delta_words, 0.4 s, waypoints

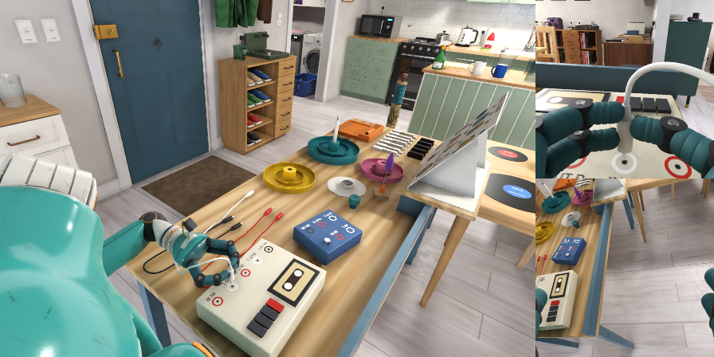R 251 174 34, 34 59 73, 81 22 -55, 126, tips 0 -75 146, 12 74 147, -12 74 147. L -55 507 441, 86 8 -50, -50 3 -87, 5, tips 0 12 130, 12 -8 130, -12 -11 131. Base. Camera 607, 2 52 85, 100 -4 0

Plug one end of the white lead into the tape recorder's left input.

R right 0 L right 4 down 8 near 2 tipaway 0 close 5t500485490i500512492m500514492 B500500500
